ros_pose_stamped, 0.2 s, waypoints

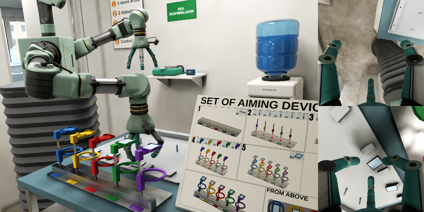R 430 -476 44, 0 0 -100, -97 24 0, 59, tips 0 -37 139, 32 19 139, -33 19 139. L 449 64 307, 0 0 -100, 0 -100 0, 142, tips 0 82 147, 71 -41 147, -71 -41 147. Base. Camera 455 -1375 407, 4 98 -21, 100 -6 -6
right_pose: {position: {x: 0.4298, y: -0.4763, z: 0.0440}, orientation: {x: 0.615, y: -0.789, z: -0.002, w: 0.001}}
right_gripper: {position: 0.0588}
right_thumb: {thumb_x: 0.0000, thumb_y: -0.0371, thumb_z: 0.1391}
right_index: {index_x: 0.0323, index_y: 0.0189, index_z: 0.1391}
right_middle: {middle_x: -0.0326, middle_y: 0.0189, middle_z: 0.1392}
left_pose: {position: {x: 0.4486, y: 0.0638, z: 0.3069}, orientation: {x: -1.000, y: 0.000, z: 0.001, w: 0.001}}
left_gripper: {position: 0.1421}
left_thumb: {thumb_x: 0.0000, thumb_y: 0.0820, thumb_z: 0.1466}
left_index: {index_x: 0.0711, index_y: -0.0410, index_z: 0.1465}
left_middle: {middle_x: -0.0711, middle_y: -0.0410, middle_z: 0.1465}
base: {forward: 0.0000, left: 0.0000, turn_left: 0.000}

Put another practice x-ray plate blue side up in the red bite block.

right_pose: {position: {x: 0.4306, y: -0.4753, z: 0.0273}, orientation: {x: 0.614, y: -0.789, z: -0.002, w: 0.001}}
right_gripper: {position: 0.0586}
right_thumb: {thumb_x: 0.0000, thumb_y: -0.0372, thumb_z: 0.1391}
right_index: {index_x: 0.0322, index_y: 0.0190, index_z: 0.1392}
right_middle: {middle_x: -0.0328, middle_y: 0.0185, middle_z: 0.1395}
left_pose: {position: {x: 0.4486, y: 0.0637, z: 0.3069}, orientation: {x: -1.000, y: 0.000, z: 0.001, w: 0.001}}
